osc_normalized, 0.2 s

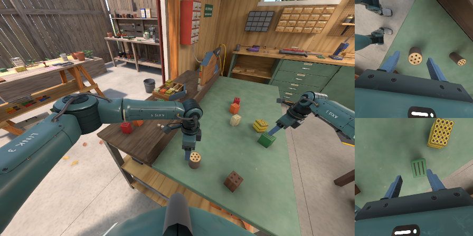R 566 -501 127, 17 12 -98, 54 -84 0, 64. L 439 -45 138, 0 0 -100, 99 -11 0, 72. Base. Head 0 40. Camera 114 0 587, 77 0 -64, 0 -100 0

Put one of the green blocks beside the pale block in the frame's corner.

[0.028, -0.035, -0.133, 0.004, -0.001, -0.016, -0.17, 0.032, -0.180, -0.092, -0.001, 0.003, 0.027, -0.31, 0.000, 0.000, 0.000, 0.000, 0.000]
